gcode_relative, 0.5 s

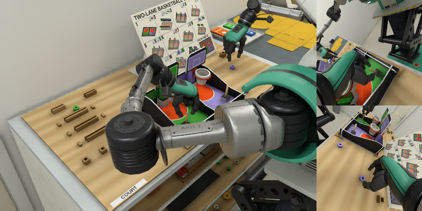R 490 -336 70, -7 1 -100, 17 99 0, 25, tips 15 19 125, 15 75 126, 6 43 74, -10 40 66, -21 39 59. L 368 113 84, -3 -7 -100, 48 88 -7, 14, tips 15 -27 124, 15 -68 125, 7 -44 74, -10 -41 66, -21 -39 59. Base. Camera -109 700 707, 57 -54 -62, -69 -72 0

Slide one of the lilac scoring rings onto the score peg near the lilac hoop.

T1 G91 G1 X0.3 Y-0.6 Z-14.1 A1.0 B3.4 C4.1 S24.6
T2 G91 G1 X-0.4 Y6.0 Z31.8 A0.3 B0.4 C0.5 S13.2
